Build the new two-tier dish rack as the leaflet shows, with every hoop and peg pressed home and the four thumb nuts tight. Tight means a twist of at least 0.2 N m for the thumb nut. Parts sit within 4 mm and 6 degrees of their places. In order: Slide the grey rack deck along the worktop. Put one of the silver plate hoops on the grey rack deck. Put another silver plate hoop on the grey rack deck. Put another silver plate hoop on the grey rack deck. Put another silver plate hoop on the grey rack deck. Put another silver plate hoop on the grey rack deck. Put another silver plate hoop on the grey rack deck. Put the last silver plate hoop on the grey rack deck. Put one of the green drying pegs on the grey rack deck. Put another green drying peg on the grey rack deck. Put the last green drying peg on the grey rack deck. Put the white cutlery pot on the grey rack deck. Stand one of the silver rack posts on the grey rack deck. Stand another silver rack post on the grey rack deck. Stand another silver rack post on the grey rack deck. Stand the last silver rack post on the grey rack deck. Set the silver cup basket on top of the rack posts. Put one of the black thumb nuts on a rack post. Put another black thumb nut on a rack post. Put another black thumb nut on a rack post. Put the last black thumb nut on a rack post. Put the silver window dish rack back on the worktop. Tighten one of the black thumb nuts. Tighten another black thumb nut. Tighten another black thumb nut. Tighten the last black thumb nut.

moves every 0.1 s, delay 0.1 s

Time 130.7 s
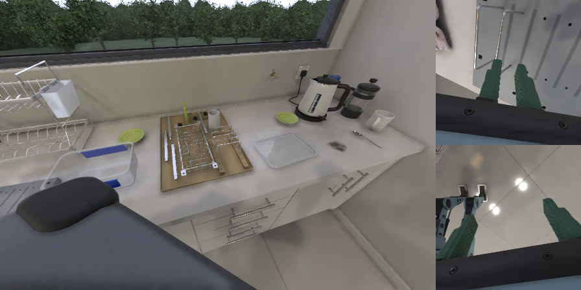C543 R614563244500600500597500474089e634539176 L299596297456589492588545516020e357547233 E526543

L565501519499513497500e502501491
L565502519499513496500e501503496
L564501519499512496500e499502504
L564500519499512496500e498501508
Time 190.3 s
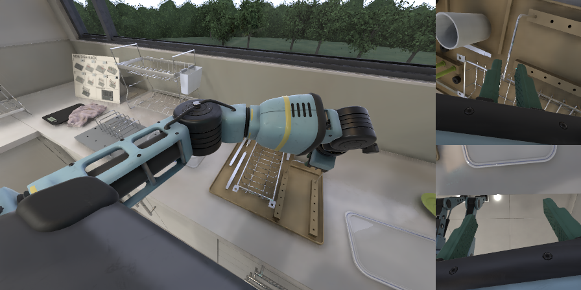C543 R614564244500600500597500474089e634539176 L578595332519591538458542420020e491546314 E526543

L503511505500499499500
L506521509
L505523509
L504518507
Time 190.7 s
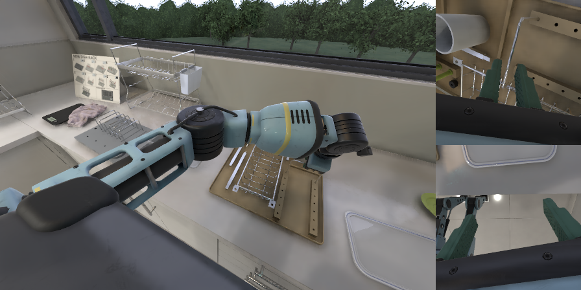C543 R614564244500600500597500474089e634539176 L580601334519590538459543419020e492549313 E526543

L501511504
hold
hold
L500500500500500500480
hold
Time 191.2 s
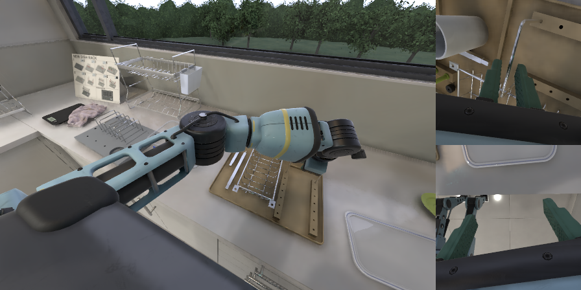C543 R614564244500600500597500474089e634539176 L581605336520590538459543419020e493552312 E526543

hold
hold
hold
hold
L500491501
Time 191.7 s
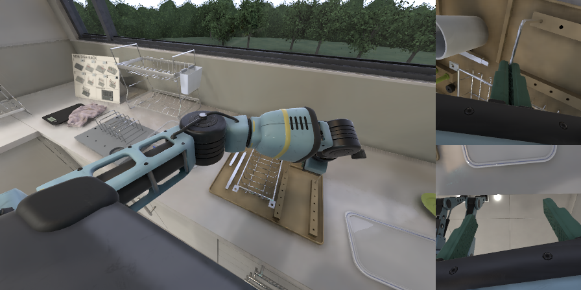C543 R614564244500600500597500474089e634539176 L581605336520590538459543419003e493552312 E526543

L500482501
L500476501
L500474501
L500475501e500483500
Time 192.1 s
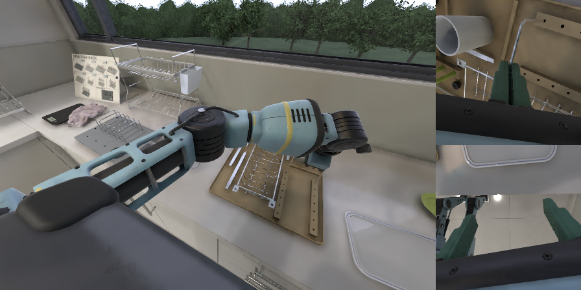C543 R614564244500600500597500474089e634539176 L581598336520590538459543419003e493549313 E526543

L501479500
L501488499
L500496500
hold
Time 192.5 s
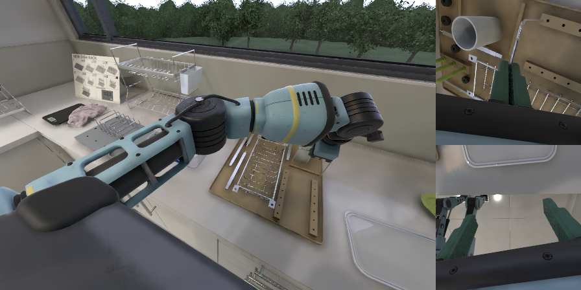C543 R614564244500600500597500474089e634539176 L581589336519590538459543419003e493543312 E526543

L500500500
L498500500
L485498504499496500500
L470495510498492500500
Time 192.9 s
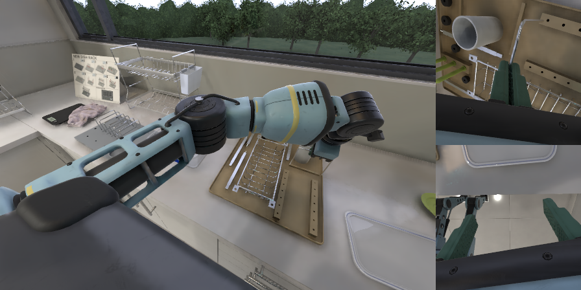C543 R614564244500600500597500474089e634539176 L580589336519590538459543419003e493543313 E526543

L455493515498489501500
L444491517498486501500
L438490517498485501500e450493525
L436491516498485501500e450492521
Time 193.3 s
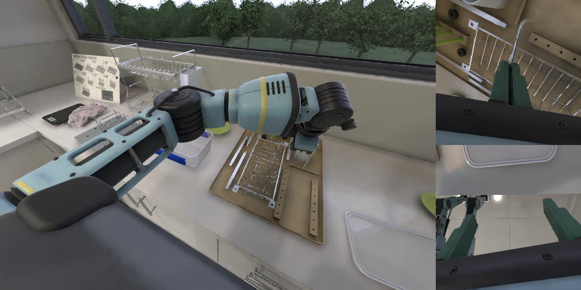C543 R614564244500600500597500474089e634539176 L562586342513591539473541413003e478543322 E526543

L437491516498485501500
L438490516498484501500
L437492517497484502500
L437491519497485502500e452497506
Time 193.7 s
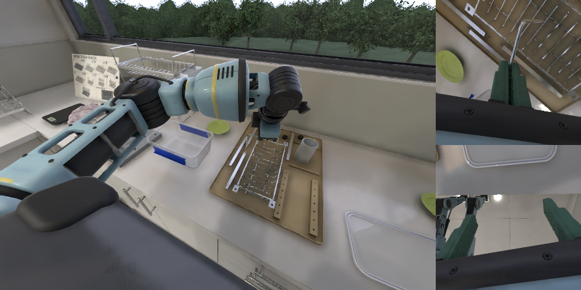C543 R614564244500600500597500474089e634539176 L534582349504592538493538408003e456540330 E526543

L437490520498485501500e451493502
L438490520498484501500
L439491519498484501500
L440496518498485502500
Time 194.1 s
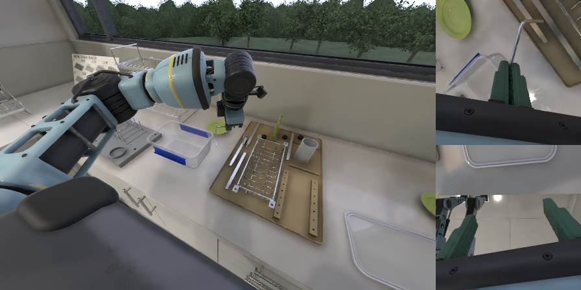C543 R614564245500600500597500474089e634539176 L507578358494593535515535408003e434539332 E526543

L443497518500486502500
L445499517501486501500
L442500516501486501500e463499489
L439500517501486502500e461499486
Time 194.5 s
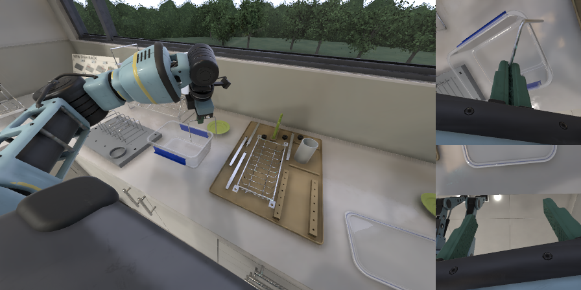C543 R614564245500600500597500474089e634539176 L481576366485594532534535413003e416540329 E526543

L438499518502485502500e464502485
L437499518502484502500e467501484
L438499518502485502500
L439499519503485502500
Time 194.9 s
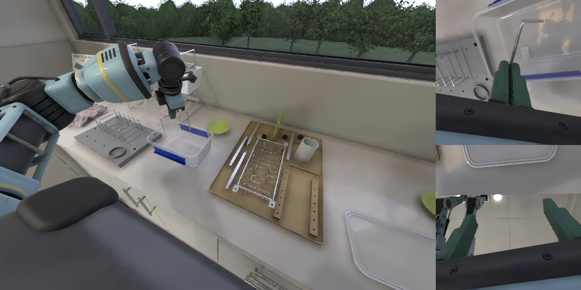C543 R614564244500600500597500474089e634539176 L453576373476593529553538424003e400540322 E526543

L439500518503485503500
L440501517503486503500
L446510515503487502500
L452521513503488502500
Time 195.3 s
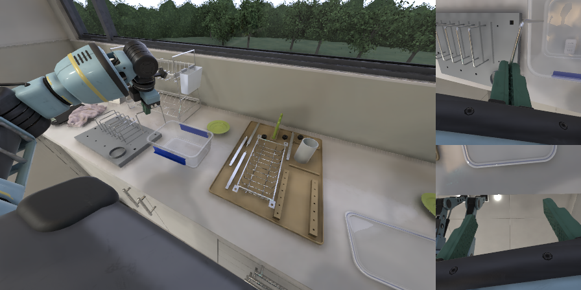C543 R614564244500600500597500474089e634539176 L426576381466590526567543439003e389542315 E526543

L455531513503490502500
L459537512503491502500e489506490
L470534509503493501500
L483526506502496500500
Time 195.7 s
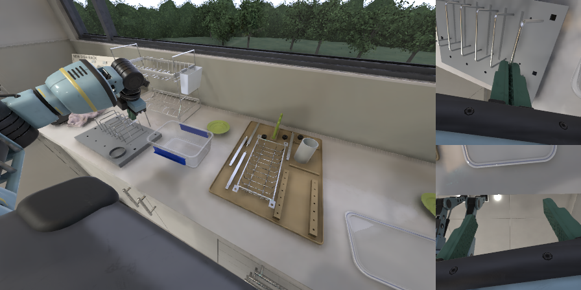C543 R614564244500600500597500474089e634539176 L406589387460588524575547452003e384545311 E526543

L493516503501498500500
hold
hold
hold
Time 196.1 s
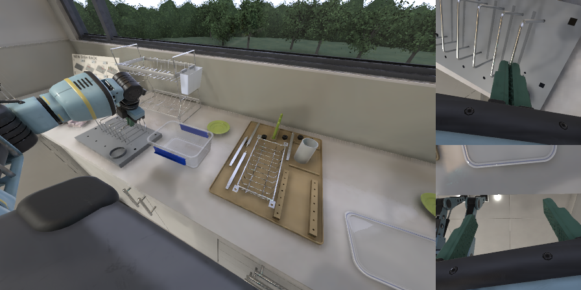C543 R614564245500600500597500474089e634539176 L401597389459588524576548457003e383547310 E526543

hold
L499505501499500500500
L498510501
L499512501
L500510501
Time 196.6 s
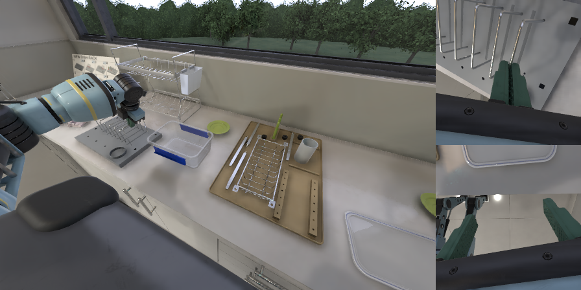C543 R614564245500600500597500474089e634539176 L401599389459588523576547456003e383547311 E526543

hold
L500501500
hold
hold
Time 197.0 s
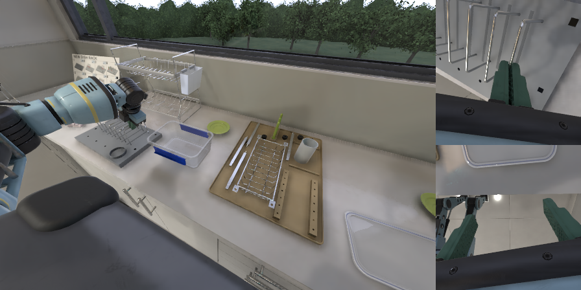C543 R614564245500600500597500474089e634539176 L401601390459588523576548456003e384548311 E526543

L500506500
L500511501
L500512501
L500509500
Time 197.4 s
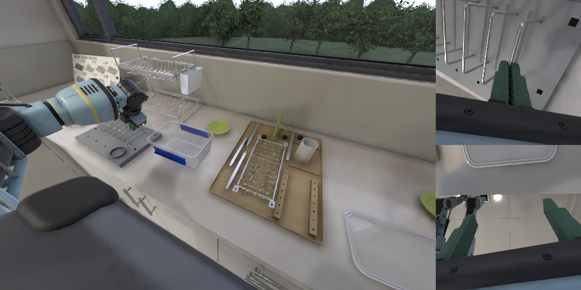C543 R614564245500600500597500474089e634539176 L401604390459588523576547456003e384549311 E526543

L500508501
hold
hold
L500503501
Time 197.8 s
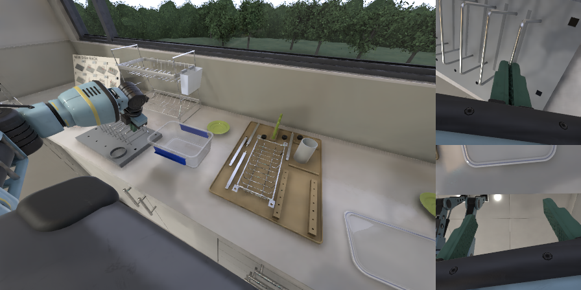C543 R614564245500600500597500474089e634539177 L400605390458588524576548457003e384549312 E526543

L499499501
L500498501
hold
hold
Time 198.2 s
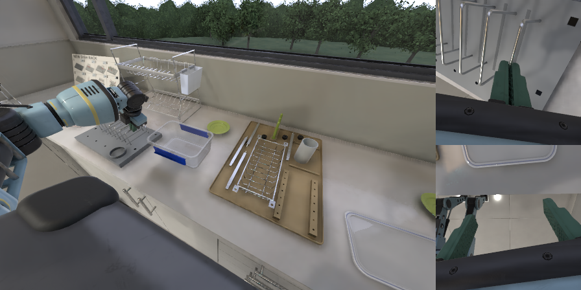C543 R614564245500600500597500474089e634539176 L401604389459588523577547456003e384549311 E526543

hold
L500499501500500500517
L499500501
hold
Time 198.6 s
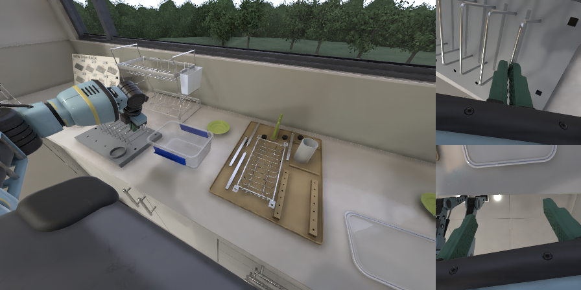C543 R614564245500600500597500474089e634539176 L401604390459588523577547457019e384549311 E526543

hold
L500501500
hold
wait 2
L504488498
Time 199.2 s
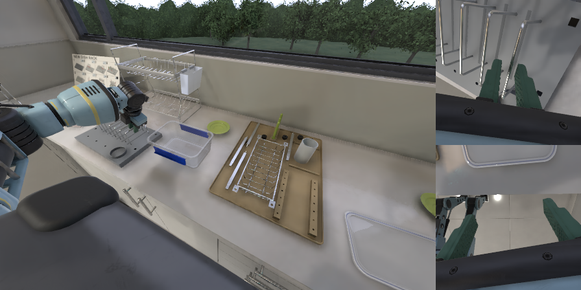C543 R614564245500600500597500474089e634539176 L400605390459588523577547456020e384549311 E526543

L506476496
L504472497
L501475499
L500485501
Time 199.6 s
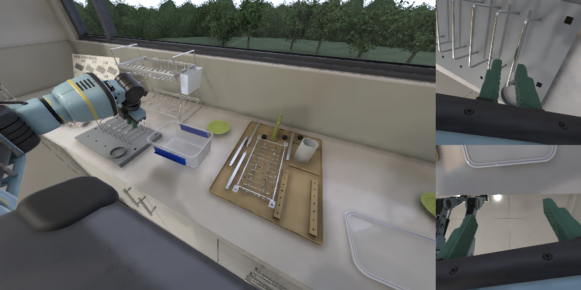C543 R614564245500600500597500474089e634539176 L402596389459588523577547457020e384547311 E526543

hold
hold
hold
hold
B500500495
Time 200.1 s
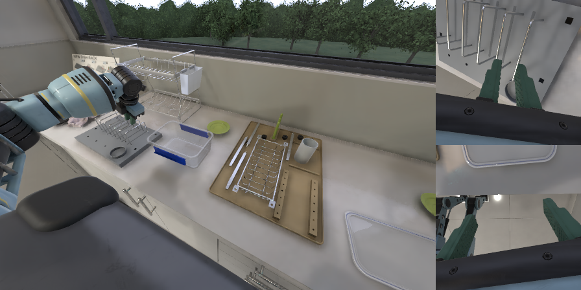C543 R614564245500600500597500474089e634539176 L402592389459588523577547456020e384547311 E526543

B500500486
B500500474
B500500463
B500500453
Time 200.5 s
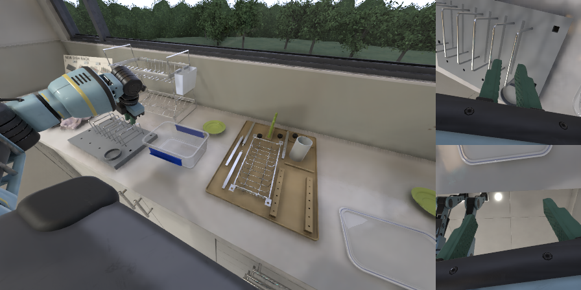C543 R614564245500600500597500474089e634539176 L402593389459588523577547456020e384547311 E526543

B500500444
B500500437
B500500431
B500500427
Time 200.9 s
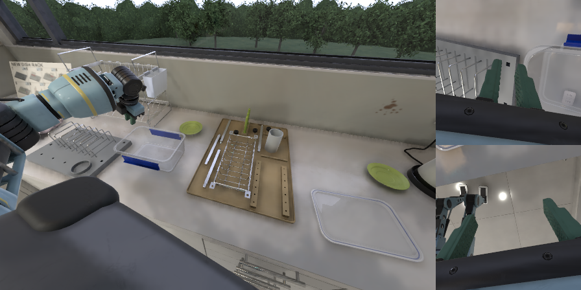C543 R615564245500600500597500474089e634539176 L402593389459588523577547456020e384547311 E526543

B500499424
B500499424
B500500426
B500500429
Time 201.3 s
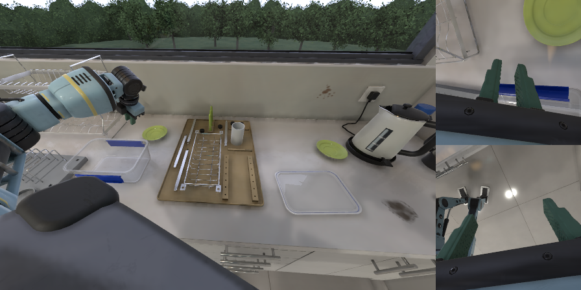C543 R614564245500600500597500474089e634539176 L402593389459588523577547456020e384547311 E526543

B500500434
B500500440
B500500448
B500500457
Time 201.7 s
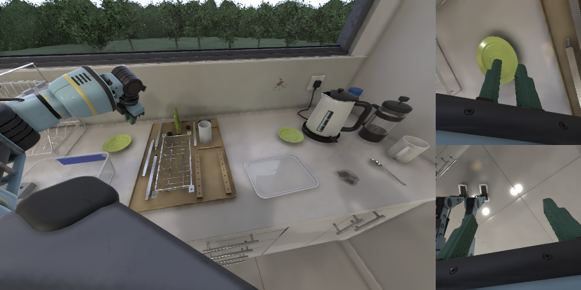C543 R614564245500600500597500474089e634539176 L402593389459588523577547456020e384547311 E526543

B500500468
B500500479
B500500491
hold
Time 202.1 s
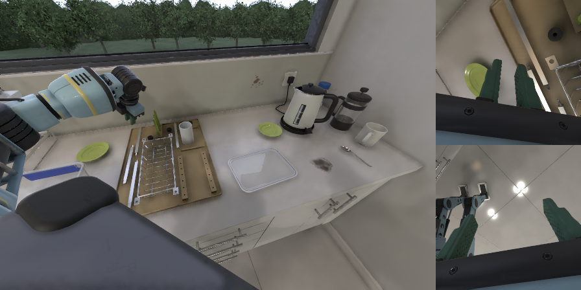C543 R614564245500600500597500474089e634539176 L402593389459588523577547457020e384547311 E526543

hold
hold
hold
L507498503498500496510
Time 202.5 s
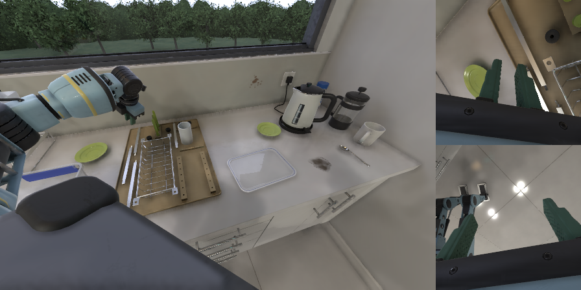C543 R614564245500600500597500474089e634539176 L402593389459588523577547456020e384547311 E526543

L515496506495501491500
L523494510492501486500
L528493512490501483500
L530492513489502482500
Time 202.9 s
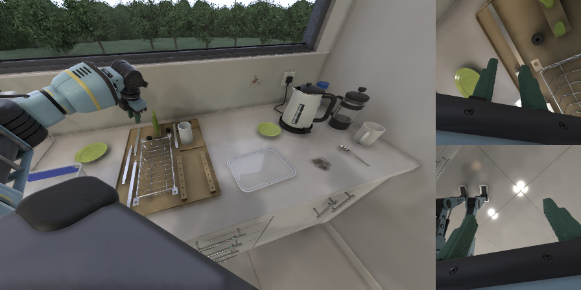C543 R614564245500600500597500474089e634539176 L408591392470594517581534453030e388546315 E526543

L529491512490502482500
L522493510492501486500
L515496507495501490500
L508498503498500495500
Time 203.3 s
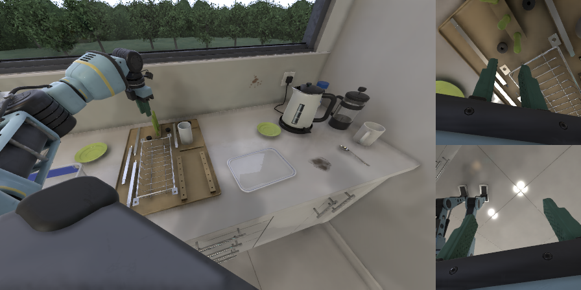C543 R614564245500600500597500474089e634539176 L421587397497600501585503448030e402544323 E526543

hold
L500500500500500500500
hold
hold
L500511502
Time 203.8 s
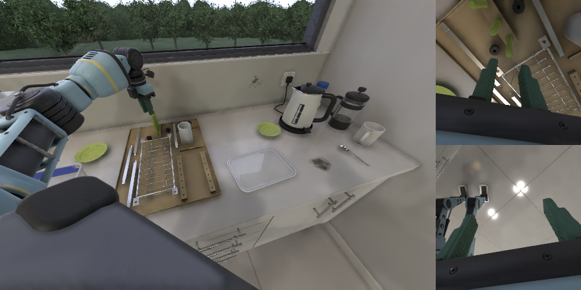C543 R614564245500600500597500474089e634539176 L422587398500600500585500448030e403544324 E526543

L501522503
L502526502
L501523501
L500520501
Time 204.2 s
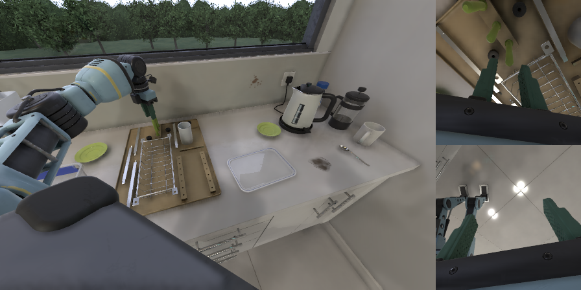C543 R614564245500600500597500474089e634539176 L422595398500600500585500448030e403548324 E526543

L499517500
L500510500
hold
hold
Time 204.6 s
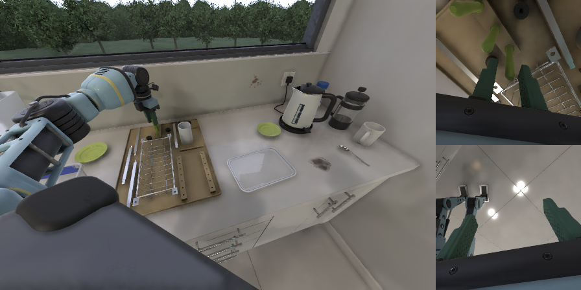C543 R614564245500600500597500474089e634539176 L422602398500600500585500448030e403551324 E526543

L500500500500500501470
hold
hold
hold
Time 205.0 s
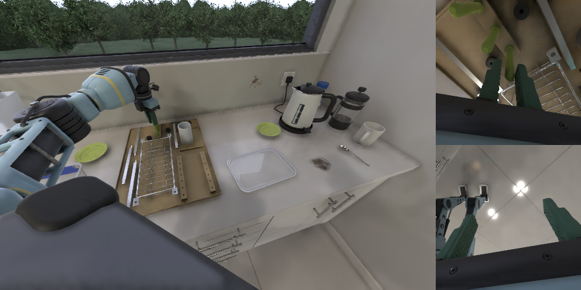C543 R614564245500600500597500474089e634539176 L422602399499600500585501448013e404551324 E526543

hold
hold
L500488500
L501476498e498487500
L501464493
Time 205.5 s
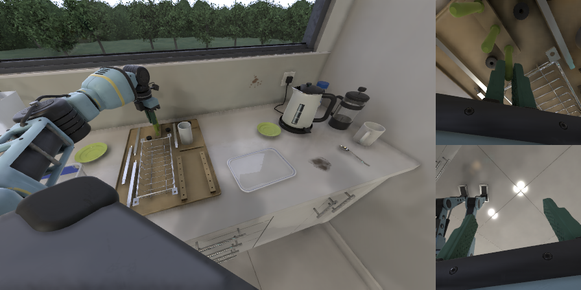C543 R614564245500600500597500474089e634539176 L423600399500600500585500448011e404550324 E526543

L501457486
L502457472
L502461460
L502470461
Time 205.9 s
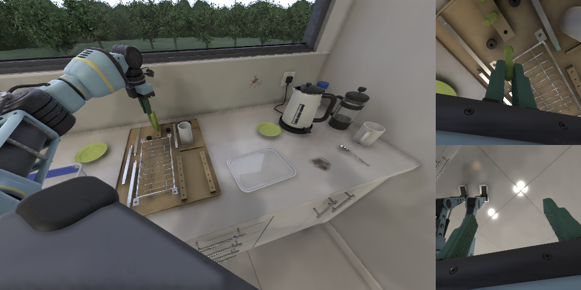C543 R614564245500600500597500474089e634539176 L423583392499600501585501448011e397544320 E526543

L503479470
L503489484
hold
hold
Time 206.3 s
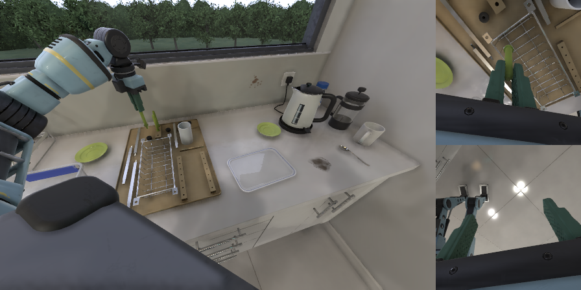C543 R615564245500600500597500474089e634539176 L424573379499600501585501448011e388542315 E526543

hold
B500500501
B497502507
B493506520
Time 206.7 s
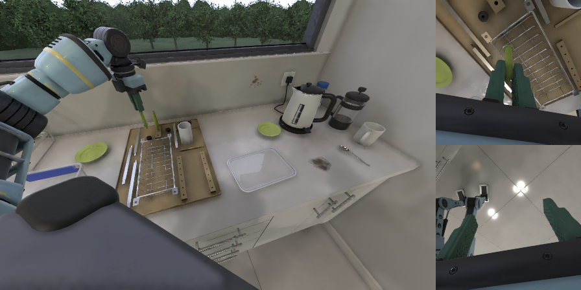C543 R615564245500600500597500474089e634539176 L424573379499600500585501448011e389542315 E526543

B487511536
L497500499500500499500 B482516550
B477519560
B475520566
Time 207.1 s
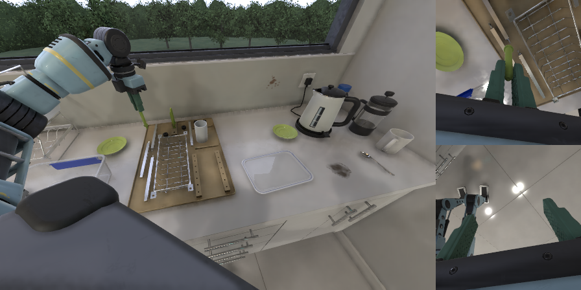C543 R614564245499600500597500474089e633539176 L424573379499600500585501448011e388542315 E526543

B474520568
B475520567
B477518563
B480516555
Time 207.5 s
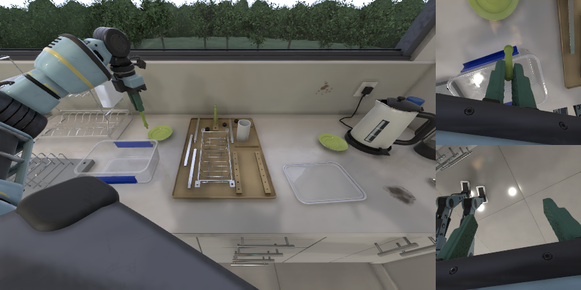C543 R615564245500600500597500474089e634539176 L424573379500600500585500448011e389542315 E526543

L501500500 B484513544
B489509530
B495504514
B498503508
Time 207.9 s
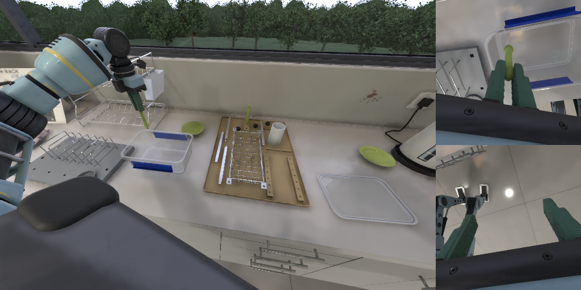C543 R615564245500600500597500474089e634539176 L425573379500600500585500448011e389542315 E527543

B497507516
B494514532
B491521547
B488526558
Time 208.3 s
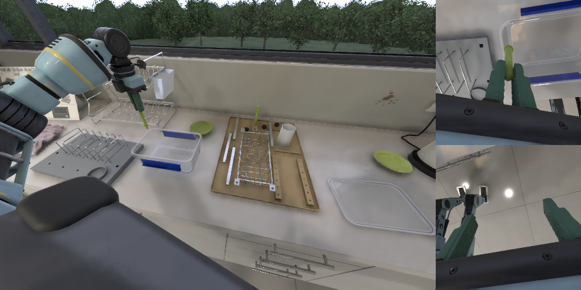C543 R614565245499600500597501474089e633539176 L424572379499600500585501448011e387542315 E526543

B486529565
B485529569
B486529569
B487527564
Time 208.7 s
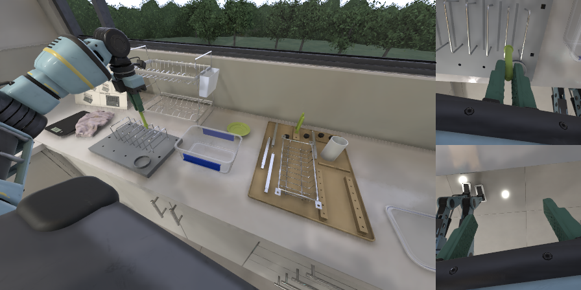C543 R614564245500600500597500474089e634539176 L424573379500600500585500448011e388542314 E526543

B488524556
B490520546
B494514533
B497507517
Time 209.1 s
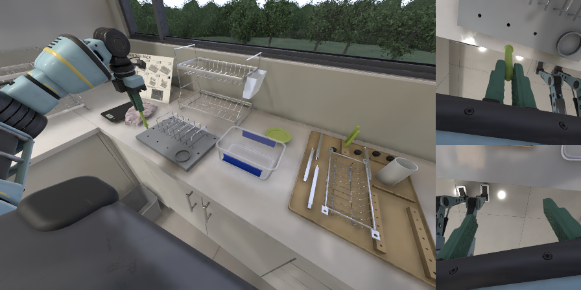C543 R615564245500600500597500474089e634539177 L424573379500600500585500448011e388542314 E527543

hold
hold
hold
hold
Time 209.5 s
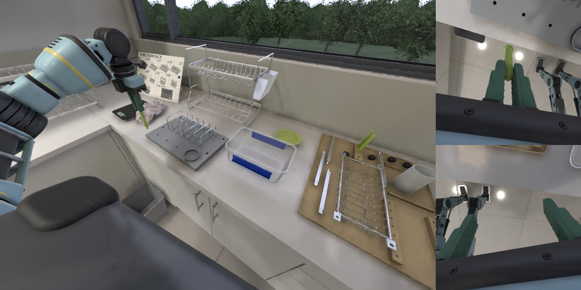C543 R614564245500600500597500474089e634539176 L424573379500600500585500448011e388542315 E526543

hold
L499511511
L499522523500501500500
L497533533500502500500
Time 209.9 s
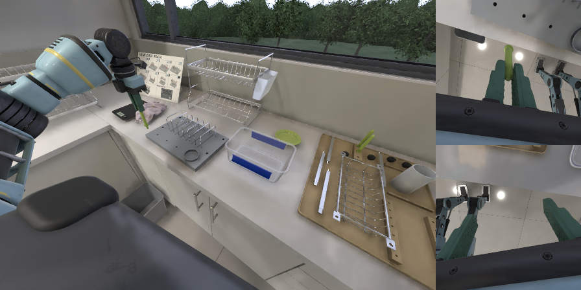C543 R615564245500600500597500474089e634539176 L424574381500600500585500448011e390543316 E526543

L494538538500502500500
L494535531501502501500
L497527521
L498515510
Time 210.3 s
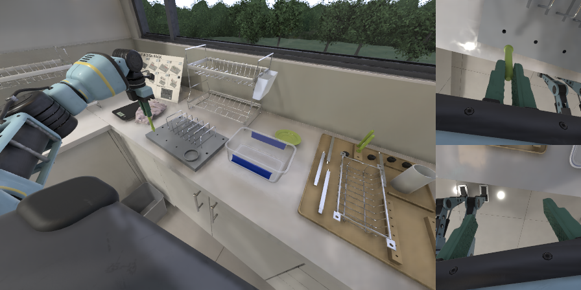C543 R615564245500600500597500474089e634539176 L422589394500600499584499445011e400546322 E526543

L499504503
hold
L500500500
hold
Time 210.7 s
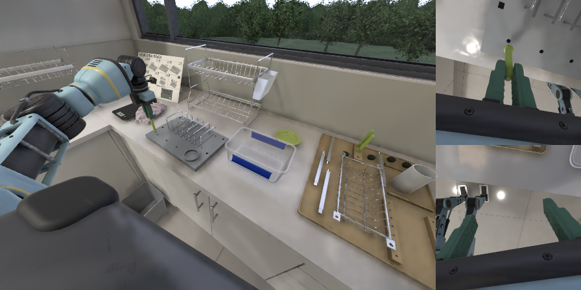C543 R615564245500600500597500474089e634539176 L422593397499600500583501445011e402547323 E526543

hold
L501500500
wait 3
L501506503
L501511505500500499500
L500513504
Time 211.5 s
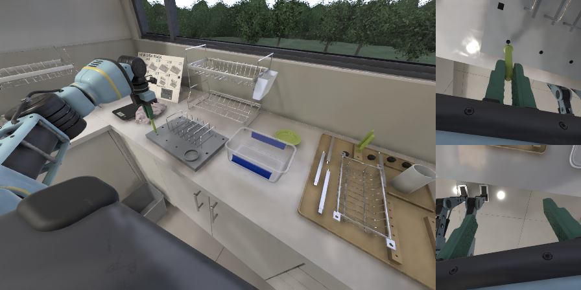C543 R615564245500600500597500474089e634539176 L422594398499600500584501445011e403548324 E526543

L499510501500500500500
L500506499
hold
L500501500
